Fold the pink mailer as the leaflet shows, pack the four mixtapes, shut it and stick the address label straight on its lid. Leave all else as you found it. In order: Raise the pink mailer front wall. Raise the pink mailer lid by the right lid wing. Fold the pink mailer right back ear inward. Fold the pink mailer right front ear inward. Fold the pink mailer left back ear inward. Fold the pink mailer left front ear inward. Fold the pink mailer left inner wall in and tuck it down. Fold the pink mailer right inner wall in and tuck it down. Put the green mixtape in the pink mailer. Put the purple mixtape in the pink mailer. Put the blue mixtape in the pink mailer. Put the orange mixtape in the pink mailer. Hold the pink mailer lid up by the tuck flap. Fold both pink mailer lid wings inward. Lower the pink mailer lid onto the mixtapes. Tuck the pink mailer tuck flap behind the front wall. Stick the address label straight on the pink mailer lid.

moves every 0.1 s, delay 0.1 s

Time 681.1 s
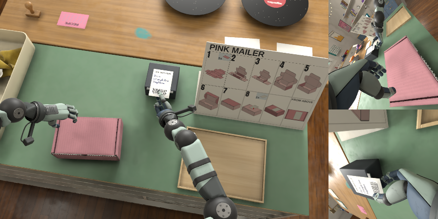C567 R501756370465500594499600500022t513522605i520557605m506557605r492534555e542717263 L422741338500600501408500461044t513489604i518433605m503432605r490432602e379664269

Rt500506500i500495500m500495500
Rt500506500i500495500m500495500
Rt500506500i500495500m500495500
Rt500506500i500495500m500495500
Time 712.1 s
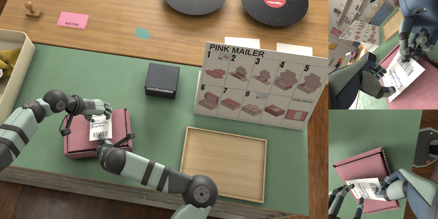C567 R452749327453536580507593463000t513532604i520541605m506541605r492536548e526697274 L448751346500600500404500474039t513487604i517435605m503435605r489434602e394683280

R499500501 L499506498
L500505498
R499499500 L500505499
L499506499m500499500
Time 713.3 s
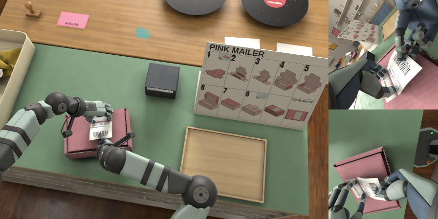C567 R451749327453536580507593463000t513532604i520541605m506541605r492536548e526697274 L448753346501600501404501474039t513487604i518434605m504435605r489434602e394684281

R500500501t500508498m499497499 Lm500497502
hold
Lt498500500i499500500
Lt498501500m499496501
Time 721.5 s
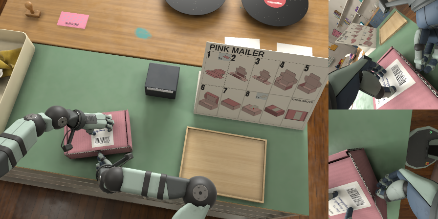C567 R449762314452536580507593463003t512532604i520547605m505548605r492534556e527705274 L450753334501600502404502473040t515487604i517434605m503434605r489434602e396673275

L501508488t501500501
L501508488
L501508487m501499501
Rt502496501 L501508486
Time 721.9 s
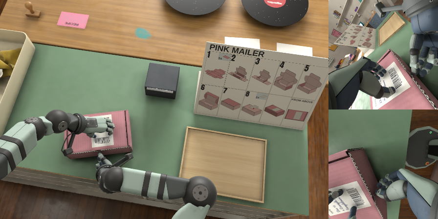C567 R449762314452536580507593463003t512532604i520547605m505548605r492534556e527705274 L450753331501600502404501474040t511487604i517434605m504435605r489434602e396671273

L501508487
L501508489
L501508490t505500500
hold
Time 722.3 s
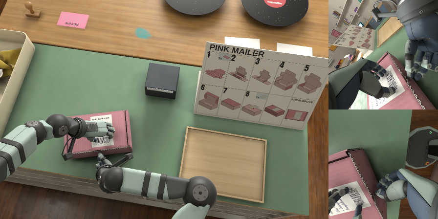C567 R449762314452536580507593463003t513532604i520547605m505548605r492534556e527705274 L451753328500600502404501474040t511487605i517434605m504435605r489434602e397669271

hold
Lm500498501
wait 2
L499507493
Rt502496502 L499507491
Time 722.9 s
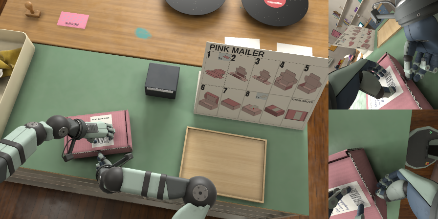C567 R449762314452536580507593463003t513531604i520547605m505548605r492534556e527705274 L451753327501600502404501474040t513487604i517434605m503435605r489434602e397668271

L500508490t503499500
L500508491t503499501
hold
Rt502495501 Lt503500501
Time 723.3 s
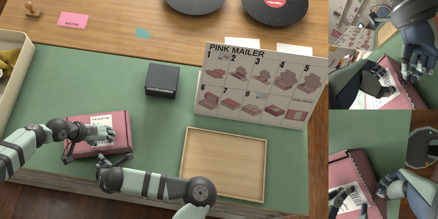C567 R449762314452536580508593463003t513532605i520547605m505548605r492534556e527705274 L451753325501600502404501474039t513486605i517434605m503434605r489434602e397667270

hold
L500508496m500499501
Rt502495500 Lt503501500
L500505496
L500501496
L500496498t503501500
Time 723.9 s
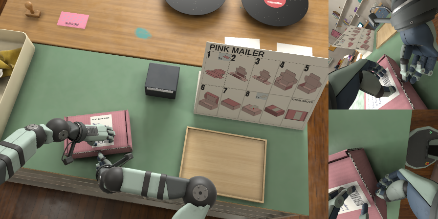C567 R449762314452536580507593463004t513531604i520547605m505548605r492534556e527705274 L451753325500600501404501474040t515487605i517434605m503434605r489434602e397667270

R500499501 L499491502t499501500
L498488512t498500500
Rt500499501 L496490522m500501499
L495495531t498500500
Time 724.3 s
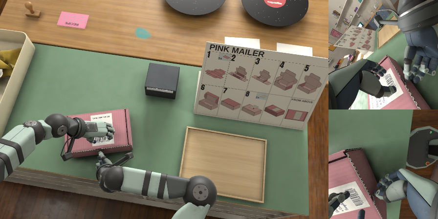C567 R449762314453536580507593463007t514528605i520547605m505548605r492534556e527705274 L451750330500600500403500474040t514487605i517434605m503433606r489434602e396669271

Rt499502500 L495499536m500501499
Rt498503500 L496502533
L497503526
Rt499502499 L498502514
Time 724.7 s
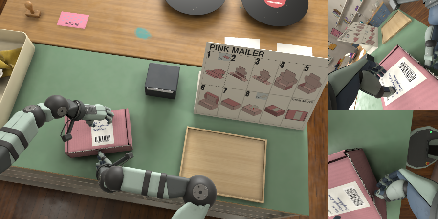C567 R449762315453536580507593463005t513530605i520547605m505548605r492534556e527705274 L449750344500600500404500474040t513487605i517434605m503434605r489434602e395681279

hold
L499499499
hold
hold
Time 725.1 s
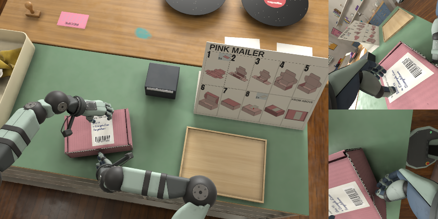C567 R449762314453536580507593463003t513531604i520547605m505548605r492534556e527705274 L449750345500600500404500474040t513487605i517434605m503434605r489434602e395682280

Lt500498500i500501500m500501500r500502500
L499500499t500494500i500505500m500505500r500505500
L499501500t500491500i500508500m500508500r500509500
L499502501t500489500i500511500m500511500r500511500
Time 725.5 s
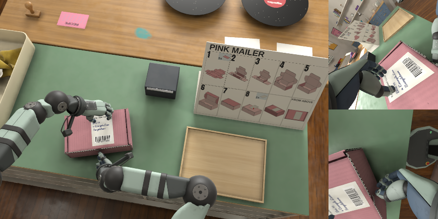C567 R449762315453536580507593463004t513531604i520547605m505548605r492534556e527705274 L449751346500600500404500474031t513482605i517439605m503439605r489439602e395683280

L500502501t500496499i500502500m500501500r500505500
L500502500t501485496i500508498m500504499r500504500
L499502499t500499500i500502500m500502500
L499503499t500499500i500503500m500504500r500502500
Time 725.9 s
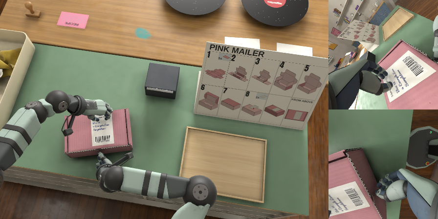C567 R449762315453536580507593463004t513531604i520547605m505548605r492534556e527705274 L449752346500600500404500474012t513471603i517447604m503445605r489446602e395684280

L499504499t500501500m500501500
L499505499t501484494i500509497m500505498
L498505498t500501501i500501501m500502501
L498506497t500496499i500503499m500501500
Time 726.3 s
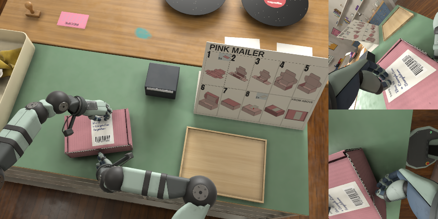C567 R449762314453536580507593463004t513531604i520547605m505548605r492534556e527705274 L449753347501600501403501474002t513465601i517451604m503449604r489447602e395685281

L498506495t501491497i500505499m500503500
L499507492t501486495i500507498m500504499
L499506490t501492497i500504499m500503500
L499506489t499512504i501493503m500496503
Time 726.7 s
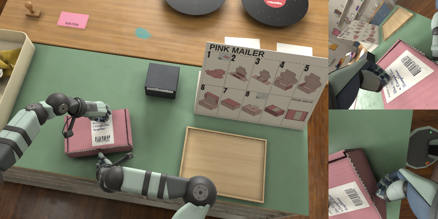C567 R449762315453536580507593463004t513531604i520547605m505548605r492534556e527705274 L449753345501600501404501473000t513461601i517454603m503452603r489447602e395683280

L500506489i501492503m500494503
L501506488i501491503m500493503
L501506488t500508502i501491502
L501507488t501507502i500492502m500495502
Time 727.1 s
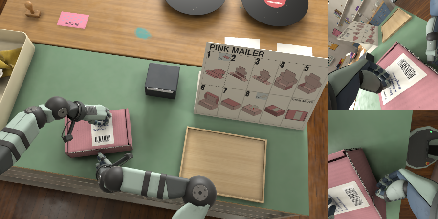C567 R449762314453536580507593463004t513531604i520547605m505548605r492534556e527705274 L449753342501600502404501473009t512470604i518449605m503448605r489447602e395679278

L501508487t501507501i500493501m500496502
L501508486t502506501
L501508486
L501508486t502506501i501497501
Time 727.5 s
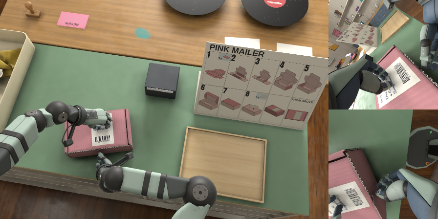C567 R449762314453536580507593463004t513531604i520547605m505548605r492534556e527705274 L450753338501600502404502473016t512474604i517444606m503447605r489447602e396676276

L500508486i501499500
L500508486t503503501i501500500
L500508486i500502500m500498501
L500508485t503501501
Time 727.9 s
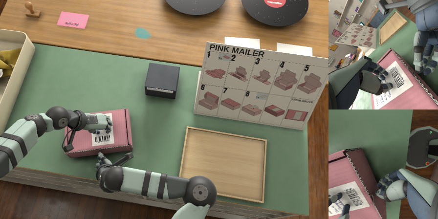C567 R449762314453536580507593463004t513531604i520547605m505548605r492534556e527705274 L450753334501600502404501473018t511476605i518444606m503446606r489447602e396673274

L500507485t504501501i500503500m500499501
L500507485t504500501i500503500
L500507484
L500507484i500502499
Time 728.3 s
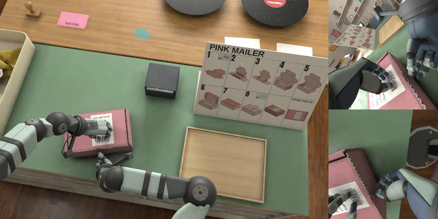C567 R449762315453536580507593463004t513531604i520547605m505548605r492534556e527705274 L451753329501600502404501473015t511474605i518447606m503447606r489447602e397669272

L500507486t504501500m501500500
L501507489
L500507492t504502500
L500506494t505502500i500499500
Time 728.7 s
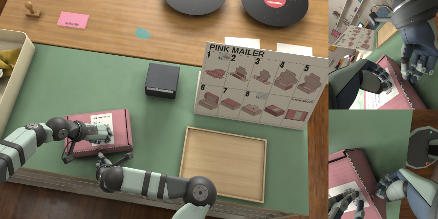C567 R449762314453536580507593463004t513531604i520547605m505548605r492534556e527705274 L451754326501600502404501474013t512473604i518449605m504447605r489447602e398667270

Lm499499501
hold
Lt503502501
R499499497 L499504497m500499501
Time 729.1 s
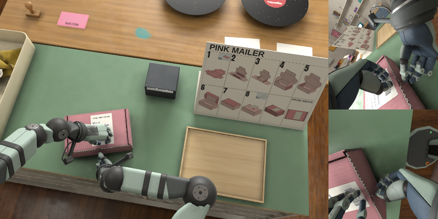C567 R449762314453536580507593463004t513531604i520547605m505548605r492534556e527705274 L451754325501600501404501474013t514474604i518448605m503448605r489447602e398667270

R500497496 L499502497
R501494494 L499498497
R502490493 L498492497t501502501
R504483493 L496483498t498500500
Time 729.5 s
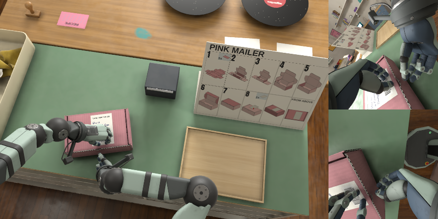C567 R450760313452536580507593463004t513531604i520547605m505548605r492534556e528703274 L451752325500600500404500474015t516475605i518448605m503447606r489447602e397666269

R507477494 L493477498t497499500
R507475494 L491476497m500501499
R507479495 L492480497
R504487497 L494488498
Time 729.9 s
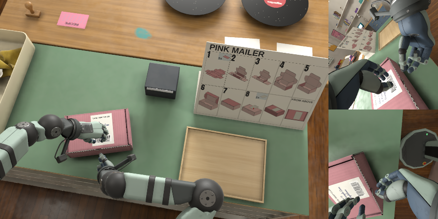C567 R453751310452536580507593463004t513531604i520547605m505548605r492534556e531697271 L448743324500600501404501474014t513474605i518448605m503448605r489447602e394662266

hold
hold
hold
R499499499
